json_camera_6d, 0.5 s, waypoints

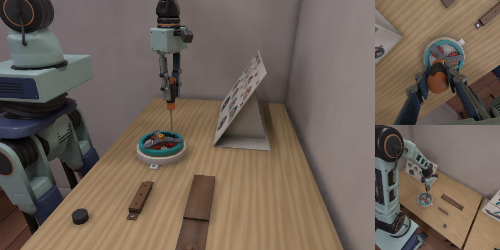R -49 -101 818, 1 91 42, -59 34 -73, 31. Base. Camera 466, -1 -91 -42
{"arm": {"position": [-0.049, -0.101, 0.818], "rotation": [0.805, 0.243, -0.541, -0.593, 0.345, -0.728], "gripper": 0.031}, "base": [0.000, 0.000, 0.000]}

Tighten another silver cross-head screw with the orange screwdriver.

{"arm": {"position": [-0.053, -0.097, 0.820], "rotation": [-0.130, 0.413, -0.902, -0.991, -0.047, 0.121], "gripper": 0.020}, "base": [0.000, 0.000, 0.000]}
